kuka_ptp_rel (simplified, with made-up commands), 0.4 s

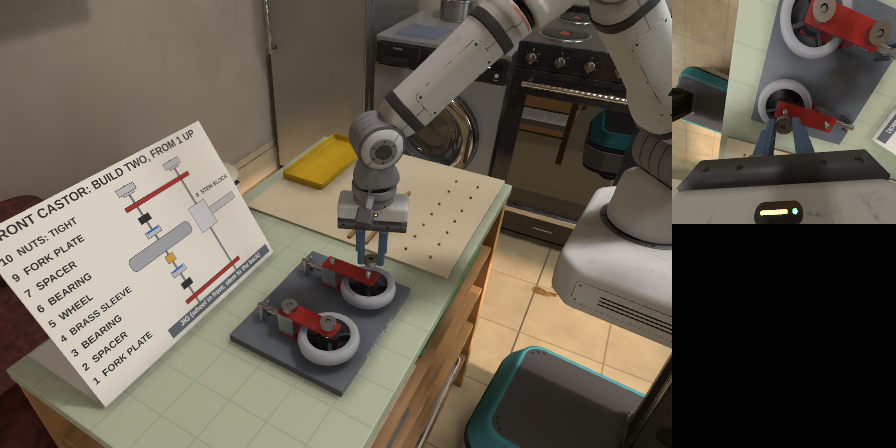R joints -49 35 98 0 47 -70, 428 416 905, 0 -1 -100, 88 48 0, 23. Torso joints 480. Camera 87 975 1453, 48 -65 -59, -81 -59 -1

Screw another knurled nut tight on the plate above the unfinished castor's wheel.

PTP_REL {A1 -0.45, A2 0.73, A3 -0.86, A4 -0.01, A5 0.15, A6 0.46}
GRIP(14.2)
